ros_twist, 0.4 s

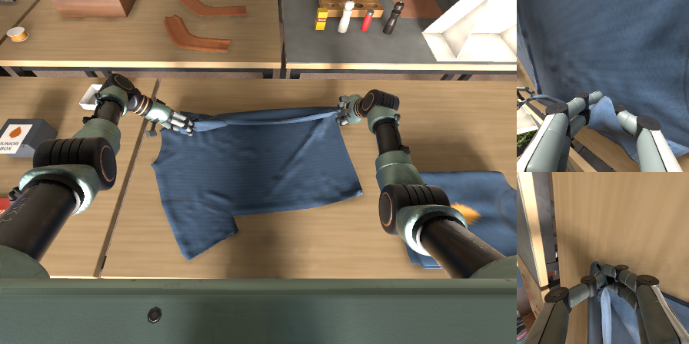R 745 -294 817, 63 13 -77, -74 -19 -64, 0, tips 0 -4 141, 12 6 144, -12 9 145. L 651 239 826, 8 -61 -79, 24 78 -58, 0, tips 0 4 142, 12 -8 145, -12 -8 145. Base. Head 0 60. Camera 122 0 1470, 49 0 -87, 0 -100 0

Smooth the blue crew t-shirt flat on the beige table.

right_twist: {linear: {x: 0.000, y: 0.000, z: 0.000}, angular: {x: 0.00, y: 0.00, z: 0.00}}
right_gripper: {position: 0.000}
right_thumb: {thumb_x: 0.000, thumb_y: 0.000, thumb_z: 0.000}
right_index: {index_x: 0.000, index_y: 0.000, index_z: 0.000}
right_middle: {middle_x: 0.000, middle_y: 0.000, middle_z: 0.000}
left_twist: {linear: {x: -0.002, y: -0.001, z: 0.001}, angular: {x: 0.00, y: 0.00, z: 0.00}}
left_gripper: {position: 0.000}
left_thumb: {thumb_x: 0.000, thumb_y: 0.000, thumb_z: 0.000}
left_index: {index_x: 0.000, index_y: 0.000, index_z: 0.000}
left_middle: {middle_x: 0.000, middle_y: 0.000, middle_z: 0.000}
cmd_vel: {linear: {x: 0.000, y: 0.000}, angular: {z: 0.000}}
head: {pan: 0.00, tilt: 0.00}
